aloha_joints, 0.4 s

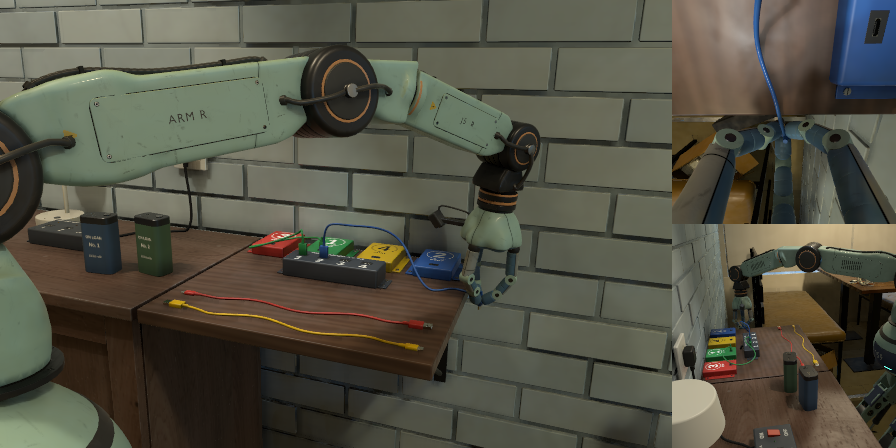R joints 41 68 34 11 73 -6, 508 -441 799, 1 8 -100, 79 -61 -4, 4, tips 0 -10 146, 9 5 146, -8 4 145. Torso joints 229. Base. Camera -418 -411 1159, 94 22 -26, 23 -97 1
[0.711, 1.186, 0.597, 0.189, 1.277, -0.101, 0.03, 0.000, -0.010, 0.146, 0.009, 0.005, 0.146, -0.008, 0.004, 0.145, 0.229, 0.000, 0.000, 0.000]

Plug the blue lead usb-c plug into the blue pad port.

[0.713, 1.188, 0.585, 0.189, 1.288, -0.101, 0.00, 0.000, -0.009, 0.148, 0.005, 0.003, 0.144, -0.004, 0.002, 0.143, 0.229, 0.000, 0.000, 0.000]
